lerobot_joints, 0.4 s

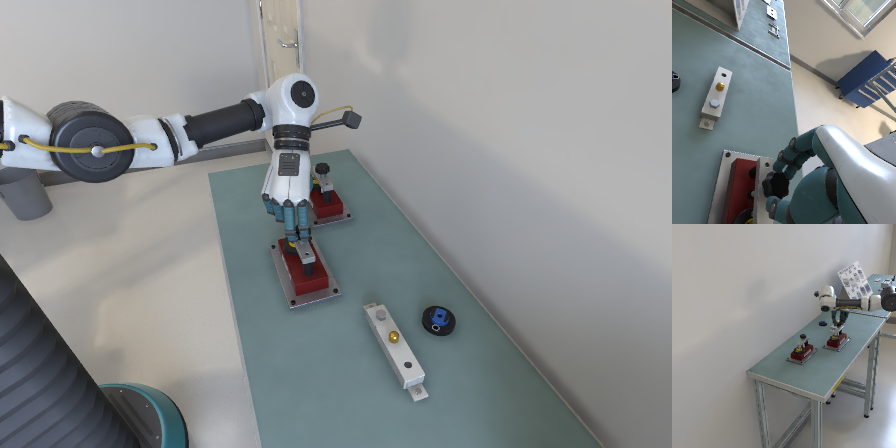R joints 56 11 34 -22 -115 128, 514 -427 124, 0 0 -100, -81 -59 0, 26, tips 15 24 124, 24 65 126, 6 65 125, -10 42 56, -22 42 51. Torso joints 444. Base. Camera 147 -814 548, 61 50 -62, 64 -77 0
{"j1.pos": 56.0, "j2.pos": 11.1, "j3.pos": 34.0, "j4.pos": -22.3, "j5.pos": -115.2, "j6.pos": 128.3, "grip.pos": 27, "thumb_x.pos": 14.8, "thumb_y.pos": 24.5, "thumb_z.pos": 124.2, "index_x.pos": 24.0, "index_y.pos": 65.3, "index_z.pos": 125.6, "middle_x.pos": 5.9, "middle_y.pos": 65.0, "middle_z.pos": 124.9, "ring_x.pos": -9.9, "ring_y.pos": 42.3, "ring_z.pos": 55.9, "little_x.pos": -21.8, "little_y.pos": 41.7, "little_z.pos": 50.7, "t1.pos": 444.2, "forward.pos": 0.0, "left.pos": 0.0, "turn_left.pos": 0.0}

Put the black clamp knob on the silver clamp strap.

{"j1.pos": 46.9, "j2.pos": 10.4, "j3.pos": 50.0, "j4.pos": -27.8, "j5.pos": -112.8, "j6.pos": 109.8, "grip.pos": 33, "thumb_x.pos": 15.0, "thumb_y.pos": 20.0, "thumb_z.pos": 124.2, "index_x.pos": 24.4, "index_y.pos": 69.8, "index_z.pos": 125.8, "middle_x.pos": 5.9, "middle_y.pos": 69.4, "middle_z.pos": 124.9, "ring_x.pos": -10.0, "ring_y.pos": 42.6, "ring_z.pos": 55.9, "little_x.pos": -21.0, "little_y.pos": 40.9, "little_z.pos": 51.1, "t1.pos": 444.2, "forward.pos": -0.1, "left.pos": 0.1, "turn_left.pos": 0.0}
